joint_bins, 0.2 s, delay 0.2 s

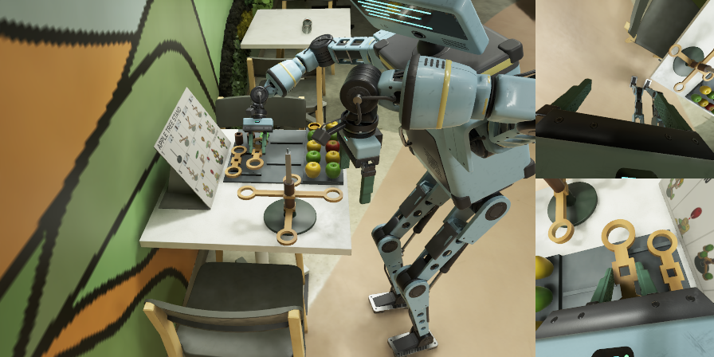R joints 90 63 -91 78 -50 50 -81, 538 -351 807, 20 64 -75, 95 -31 0, 37. L joints 4 132 33 102 129 -88 31, 435 349 1176, 0 0 -100, 0 -100 0, 110. Torso joints 431. Base. Camera 726 1023 1749, -12 -78 -61, -98 20 -5

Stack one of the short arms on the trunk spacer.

139 136 125 166 106 122 165 0 128 128 128 128 128 128 128 255 128 128 128 128
